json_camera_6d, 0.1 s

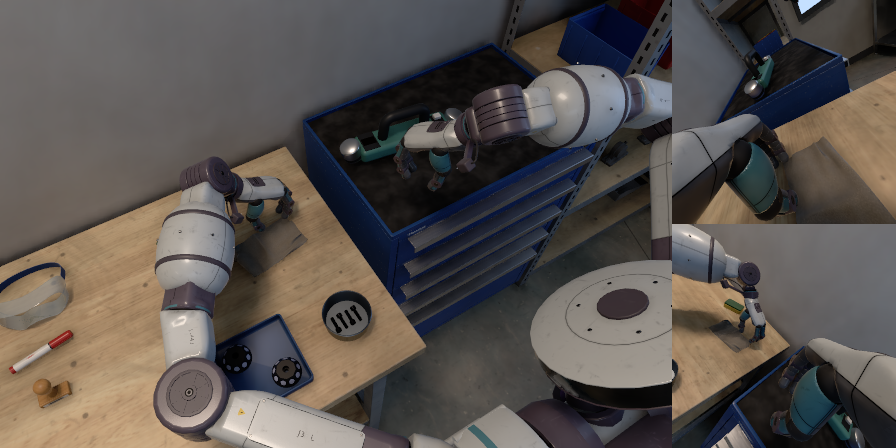R 178 -101 1038, 3 56 83, -78 -51 37, 40, tips 21 28 154, 30 88 155, 6 88 155. L -161 -14 1239, 3 58 82, -76 55 -36, 46, tips 21 -24 153, 30 -91 154, 6 -91 154. Camera 1032, -3 -57 -82
{"right": {"position": [0.178, -0.101, 1.038], "rotation": [-0.627, 0.654, -0.423, -0.778, -0.506, 0.372], "gripper": 0.040, "thumb": [0.021, 0.028, 0.154], "index": [0.030, 0.088, 0.155], "middle": [0.006, 0.088, 0.155]}, "left": {"position": [-0.161, -0.014, 1.239], "rotation": [0.651, 0.607, -0.456, -0.758, 0.546, -0.356], "gripper": 0.046, "thumb": [0.021, -0.024, 0.153], "index": [0.030, -0.091, 0.154], "middle": [0.006, -0.091, 0.154]}}

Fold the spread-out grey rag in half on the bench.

{"right": {"position": [0.179, -0.101, 1.038], "rotation": [-0.627, 0.654, -0.424, -0.778, -0.506, 0.372], "gripper": 0.040, "thumb": [0.021, 0.027, 0.154], "index": [0.030, 0.088, 0.155], "middle": [0.006, 0.089, 0.155]}, "left": {"position": [-0.160, -0.007, 1.248], "rotation": [0.651, 0.607, -0.456, -0.758, 0.546, -0.357], "gripper": 0.046, "thumb": [0.021, -0.024, 0.153], "index": [0.030, -0.091, 0.154], "middle": [0.006, -0.091, 0.154]}}
